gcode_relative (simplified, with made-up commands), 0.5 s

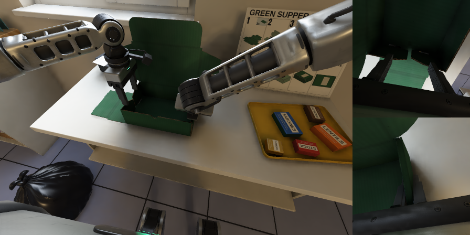R 480 4 34, 55 -5 -83, -8 -100 1, 9. L 476 243 82, 1 -1 -100, -100 5 -1, 73. Base. Camera 113 12 428, 63 11 -77, 17 -99 0

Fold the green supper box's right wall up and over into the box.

T1 G91 G1 X-0.6 Y-0.4 Z-18.7 A0.2 B-0.2 C0.1 S8.2
T2 G91 G1 X0.0 Y0.0 Z0.0 A0.0 B0.0 C0.0 S74.0
